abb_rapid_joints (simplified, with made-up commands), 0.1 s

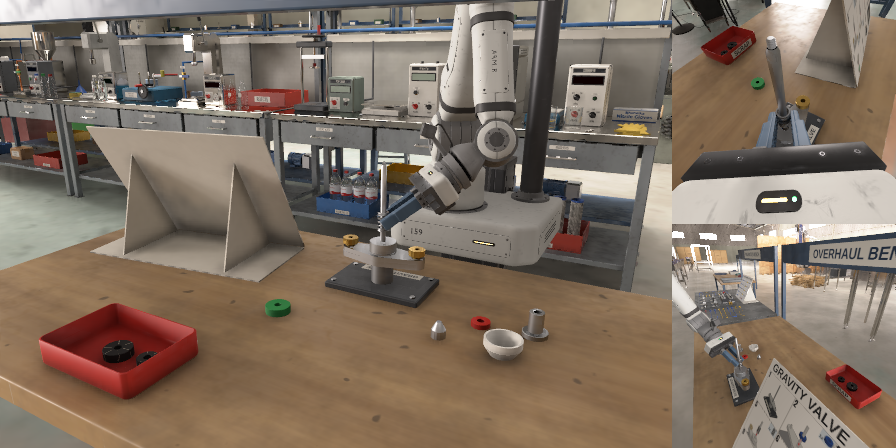R joints -30 18 140 -80 56 153, 453 20 127, 48 -66 -57, -81 -58 0, 18. Torso joints 505. Base. Camera 1275 421 420, -81 -50 -31, -52 85 -1
MoveAbsJ [-30.5,17.8,140.2,-80.0,55.8,153.4], v10, fine, tool0;
g_MoveTo 18.2;
Set_torso [505.0];
Set_base [0.0,0.0,0.0];

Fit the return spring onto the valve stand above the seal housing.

MoveAbsJ [-30.4,18.5,140.3,-80.6,55.7,154.3], v30, fine, tool0;
g_MoveTo 12.7;
Set_base [0.2,0.0,0.0];
